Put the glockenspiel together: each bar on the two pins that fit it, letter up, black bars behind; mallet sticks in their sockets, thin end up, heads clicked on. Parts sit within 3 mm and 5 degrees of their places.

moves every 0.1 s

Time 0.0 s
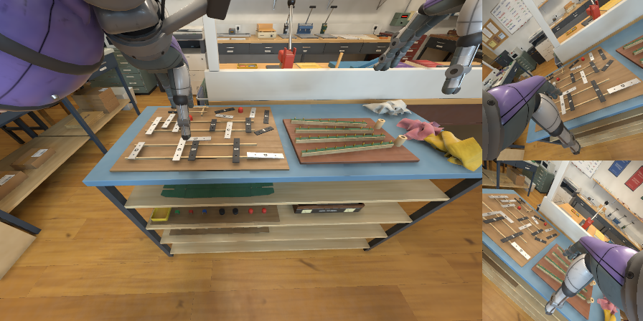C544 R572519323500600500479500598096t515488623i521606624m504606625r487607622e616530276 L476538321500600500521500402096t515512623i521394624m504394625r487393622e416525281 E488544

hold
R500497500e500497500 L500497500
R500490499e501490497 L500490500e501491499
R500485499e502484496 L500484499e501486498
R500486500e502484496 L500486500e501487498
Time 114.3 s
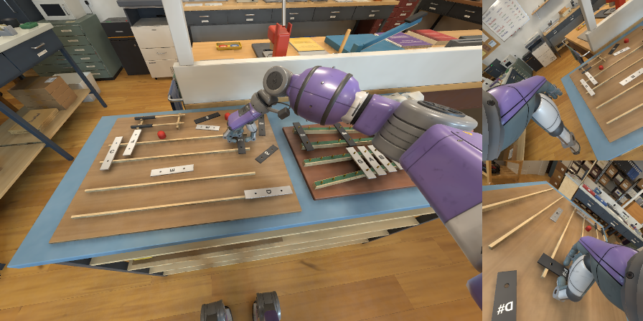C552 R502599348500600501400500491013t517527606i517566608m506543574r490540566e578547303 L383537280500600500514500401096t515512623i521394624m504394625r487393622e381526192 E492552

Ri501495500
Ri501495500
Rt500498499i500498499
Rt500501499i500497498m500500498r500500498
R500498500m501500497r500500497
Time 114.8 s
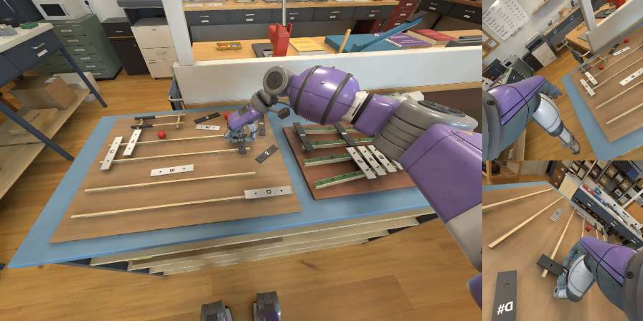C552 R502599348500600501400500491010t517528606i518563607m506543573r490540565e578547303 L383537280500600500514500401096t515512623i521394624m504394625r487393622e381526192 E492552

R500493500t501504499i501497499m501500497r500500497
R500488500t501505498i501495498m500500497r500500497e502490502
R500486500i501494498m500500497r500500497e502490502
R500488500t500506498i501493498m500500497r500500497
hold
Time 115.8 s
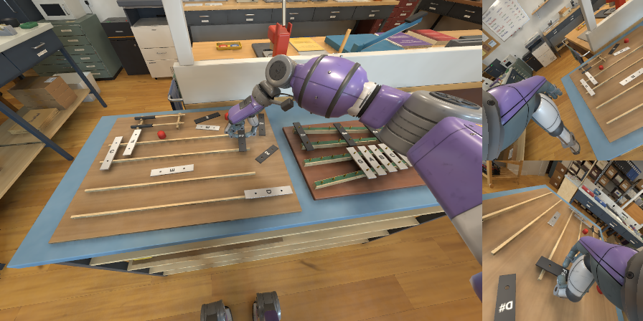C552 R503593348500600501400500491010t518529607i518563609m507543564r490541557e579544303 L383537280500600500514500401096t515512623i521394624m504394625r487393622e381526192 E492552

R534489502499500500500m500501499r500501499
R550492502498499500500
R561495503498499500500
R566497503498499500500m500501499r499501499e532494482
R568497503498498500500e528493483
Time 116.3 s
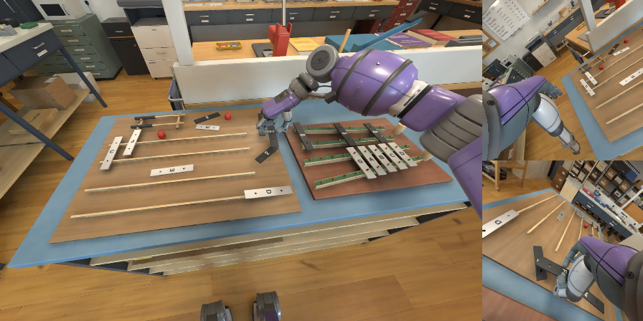C552 R531589349500600499401500490010t518529607i518563609m506545563r490543556e593542296 L383537280500600500514500401096t515512623i521394624m504394625r487393622e381526192 E492552

R568496503498498500500e524493484
R567497503497499500500e519495486
R566497503497499500500e515494488
R566497504
R565497503498498499500
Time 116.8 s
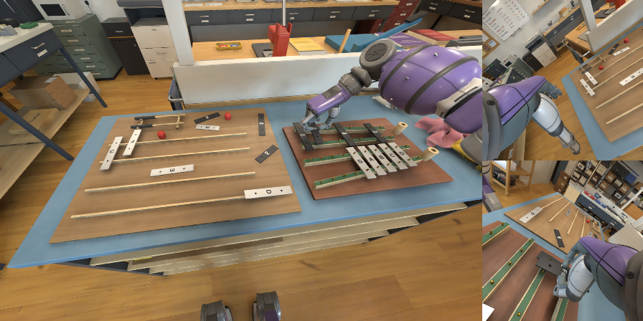C552 R565587351499600495401498487010t518529607i518563609m506545563r489543556e603539289 L383537280500600500514500401096t515512623i521394624m504394625r487393622e381526192 E492552

R558500503498498499500
R544505502
R527507501
R511505500499500499500
hold
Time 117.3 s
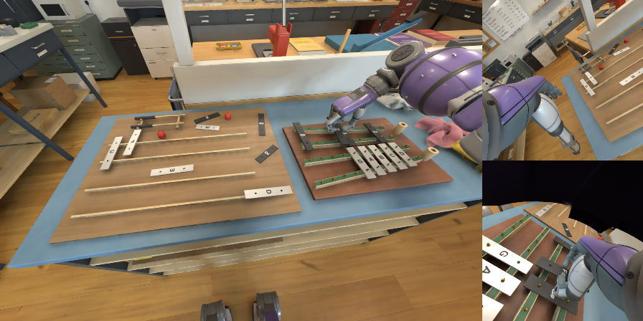C552 R581589351499600493401498486010t518529607i518563609m506545563r489543556e602539289 L383537280500600500514500401096t515512623i521394624m504394625r487393622e381526192 E492552

hold
R500500501
hold
hold
R500501501499499499500
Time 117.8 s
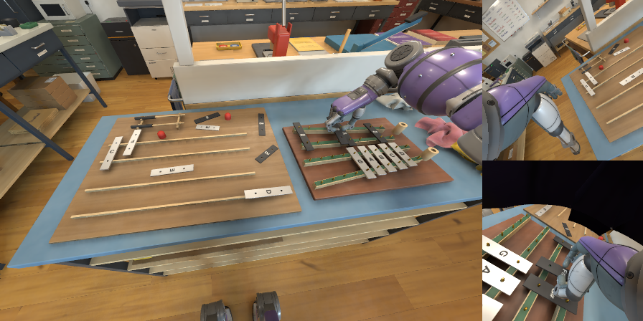C552 R581589351500600493401499486010t518529607i518563609m506545563r489543556e602539290 L383537280500600500514500401096t515512623i521394624m504394625r487393622e381526192 E492552

R500502501499498499500
R499502501499498499500
hold
R500500500
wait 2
R500501500
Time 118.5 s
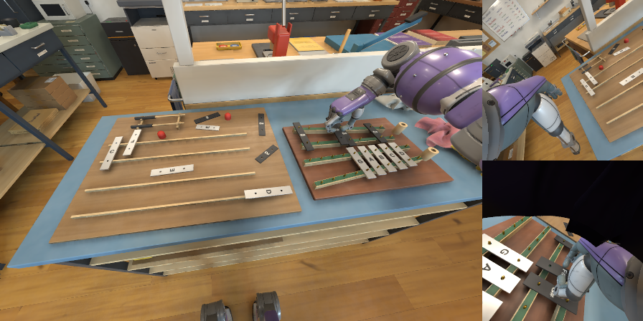C552 R581590352501600492401500484010t518529607i518563609m506545563r489543556e600539291 L383537280500600500514500401096t515512623i521394624m504394625r487393622e381526192 E492552

R500502500500501501500
R500503500
R500504500
R500506500
R500507500
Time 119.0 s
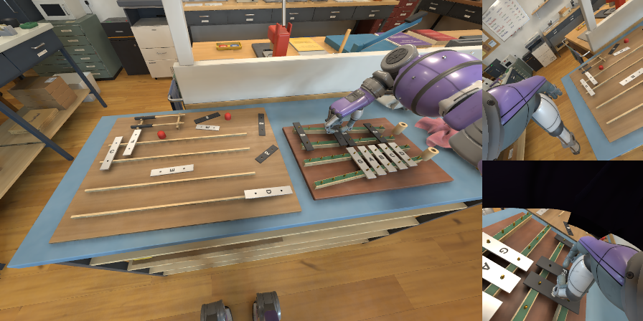C552 R581592352500600492401499485010t518529607i518563609m506545563r489543556e600540291 L383537280500600500514500401096t515512623i521394624m504394625r487393622e381526192 E492552

R500506500
R500505500
hold
hold
hold
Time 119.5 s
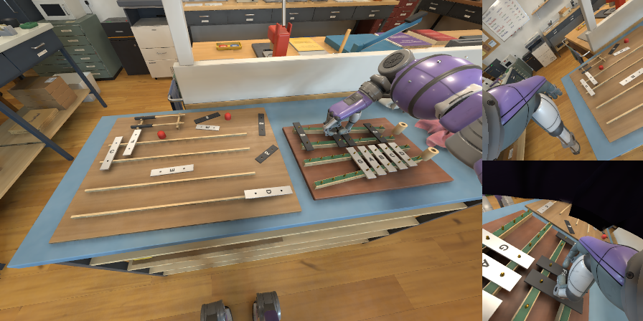C552 R581594352500600492401499485010t518529607i518563608m506545563r489543556e600541291 L383537280500600500514500401096t515512623i521394624m504394625r487393622e381526192 E492552

Rt500504498i501496498
R500499500t500499500i500500501
R500498500i500501500
R500497500t500498500i500502500
R500494500t499496500i499505499m500499502r500499502
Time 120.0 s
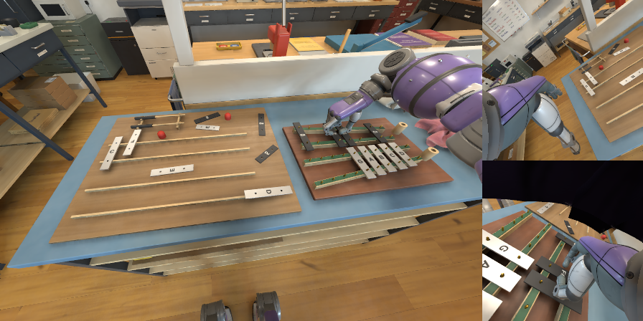C552 R581593352500600492401499485013t518527607i518565609m506545563r489543556e600540291 L383537280500600500514500401096t515512623i521394624m504394625r487393622e381526192 E492552

R500491500i499505499m500499506r500499505
R500487500m500498507
R498486500i500501500m500499507r501499505
R490486503t500501500m500500505r501499505
R479488508500501500500m500501504r500499504e494493505
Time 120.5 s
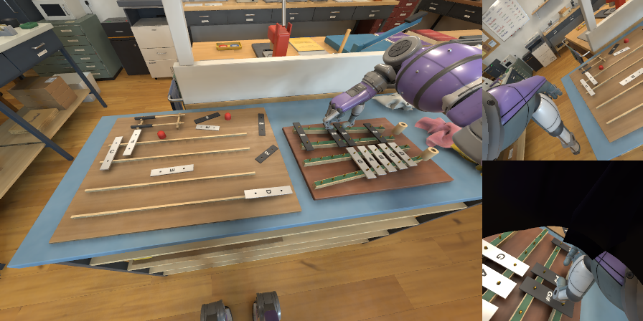C552 R578587352500600492401499485016t517525607i517569608m506543572r490541564e600538291 L383537280500600500514500401096t515512623i521394624m504394625r487393622e381526192 E492552

R462493514501504500500r500499503e491495507
R449500518502506500500
R443506520503506500500
R439507521503506500500
R438507521503506500500
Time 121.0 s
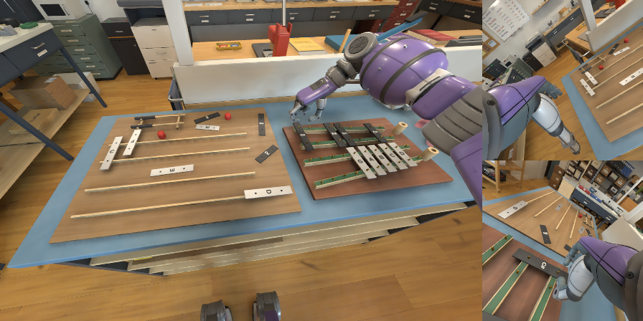C552 R555587361500600495400500493016t517525607i517569608m506544574r490540566e592539297 L383537280500600500514500401096t515512623i521394624m504394625r487393622e381526192 E492552

R438507521503506500500
R441508521503506500500e466501516
R444508520503506500500
R455509517503505500500
R466510512
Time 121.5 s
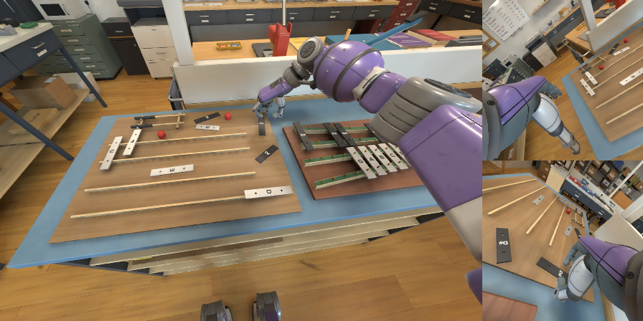C552 R525591372500600499400500504016t517525607i517569608m506544574r490540566e574540306 L383537280500600500514500401096t515512623i521394624m504394625r487393622e381526192 E492552

R483508507502502500500
R494503502
hold
hold
R500508500
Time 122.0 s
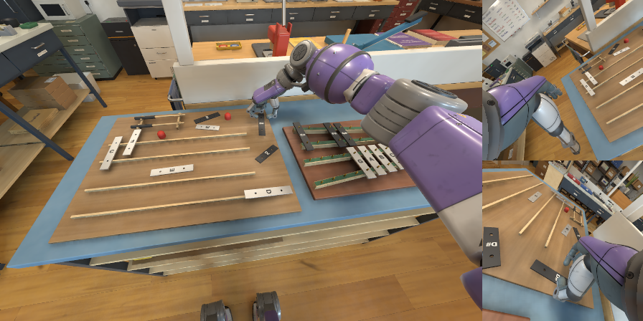C552 R522593373500600500400500505016t517525607i517569608m506544574r490540566e571541307 L383537280500600500514500401096t515512623i521394624m504394625r487393622e381526192 E492552

R500515500
R501517500
R501512500
R500510500
R499509500
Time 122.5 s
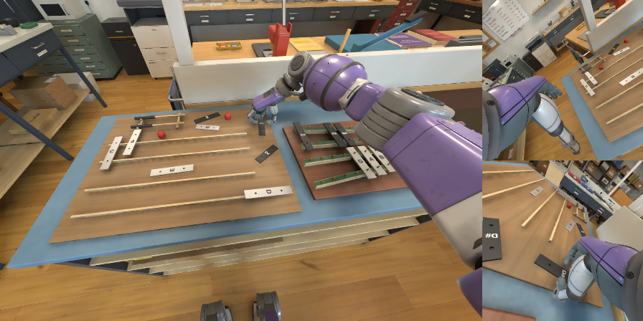C552 R522600373500600500400500505016t517525607i517569608m506544574r490540566e569544306 L383537280500600500514500401096t515512623i521394624m504394625r487393622e381526192 E492552

R500506500
hold
hold
hold
R500500500t500502500i500497500
Rt501505500i501495500
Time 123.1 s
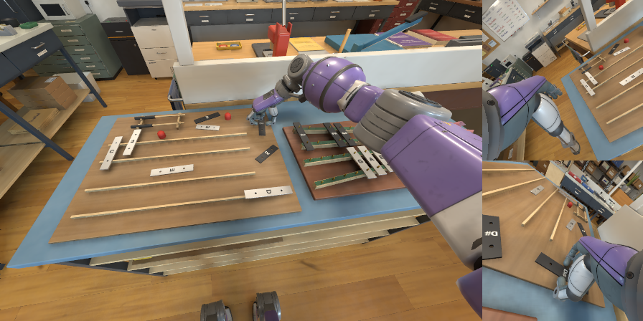C552 R522601373500600500400500505014t517526607i517567608m506544574r490540566e569545306 L383537280500600500514500401096t515512623i521394624m504394625r487393622e381526192 E492552

Ri501495500
Ri501495500
Rt500497499i500499499
Rt500500498i500497498m500500499r500500499
Rt500502498i500497498m500500497r500500497
R500500500t500504499i500496499
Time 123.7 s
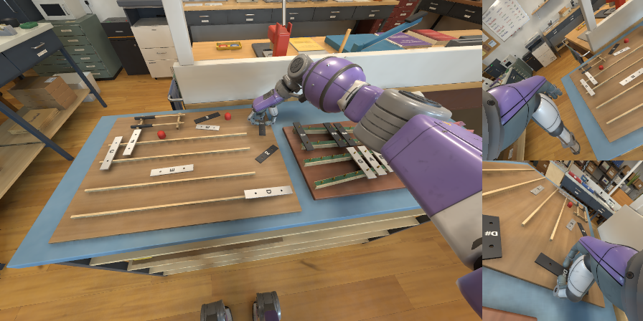C552 R522601373500600500400500505011t518528606i518563607m507544573r490540565e569545306 L383537280500600500514500401096t515512623i521394624m504394625r487393622e381526192 E492552

Rt500505499i501495499m500500497r500500497
R500499500t500505498i501493498m500500497r500500497
Rt500506497i501492497m500500497
R500499500t500507497i501491496m500500497r500500497
R500498500
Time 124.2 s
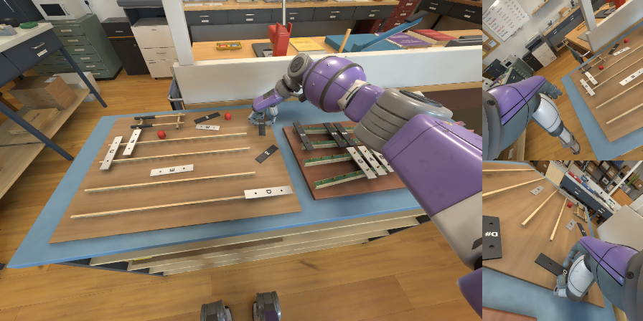C552 R522600373500600500400500505010t518529607i518563608m507544567r490540559e569545306 L383537280500600500514500401096t515512623i521394624m504394625r487393622e381526192 E492552

R500494500m500500497r500501497
R500490500
R500487500m500500497
R500487500m500501498r500501499
R500491500
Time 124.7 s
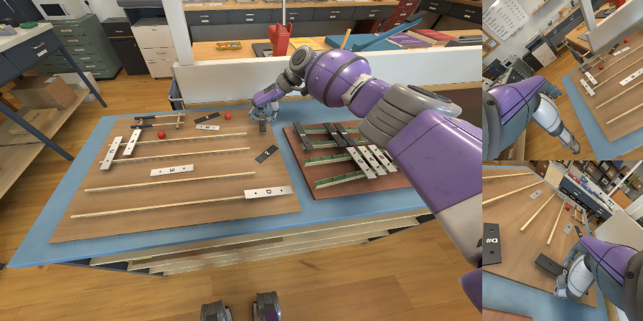C552 R522595373500600501400500505010t518529607i518563608m507545564r490542557e570543306 L383537280500600500514500401096t515512623i521394624m504394625r487393622e381526192 E492552

hold
Rt500508496m500500499r500501499
hold
R501499499
R509494495500499500500
R520490490500498500500
R534489483500495500500e535494488
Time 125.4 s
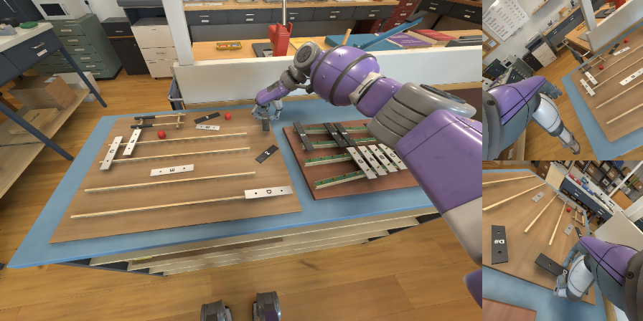C552 R526593371500600501400500504010t518529607i518563608m507545562r490543556e576542305 L383537280500600500514500401096t515512623i521394624m504394625r487393622e381526192 E492552

R544491477499494500500e541494483
R550492473499493500500e544496478
R553494471499493500500e543497476
R552495471499492499500
R551496473499493499500
